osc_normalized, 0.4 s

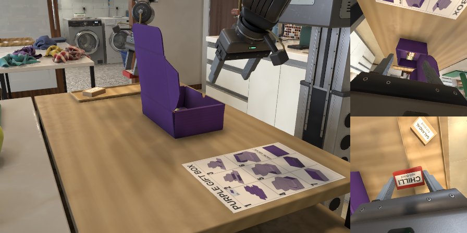R 587 -288 97, 26 3 -96, 8 -100 0, 73. L 515 258 183, -2 -57 -82, 100 -3 -1, 77. Base. Camera 939 903 351, -38 -86 -33, -91 41 0

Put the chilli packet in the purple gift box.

[-0.273, 0.478, 0.130, -0.010, -0.003, -0.034, -0.26, 0.000, 0.000, 0.000, 0.000, 0.000, 0.000, -0.40, 0.000, 0.000, 0.000]
